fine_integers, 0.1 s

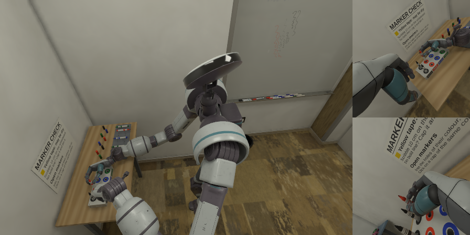R 761 46 925, 4 100 -2, 100 -4 1, 10, tips 21 45 153, 34 75 154, 9 75 155. L 581 227 1045, 0 0 -100, -94 34 0, 40, tips 21 -28 153, 34 -88 154, 9 -88 154. Base. Camera 189 689 2056, -1 -72 -69, -100 6 -5
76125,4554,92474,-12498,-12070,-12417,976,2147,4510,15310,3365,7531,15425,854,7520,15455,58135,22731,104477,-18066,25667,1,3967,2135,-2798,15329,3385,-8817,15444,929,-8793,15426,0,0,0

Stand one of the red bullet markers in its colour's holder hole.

76075,4686,91875,-12500,-12063,-12409,3,2244,5408,15034,3309,7120,15297,827,7111,15284,58133,22738,104451,-18068,25670,4,3992,2147,-2805,15332,3384,-8762,15469,929,-8741,15421,-14,9,0
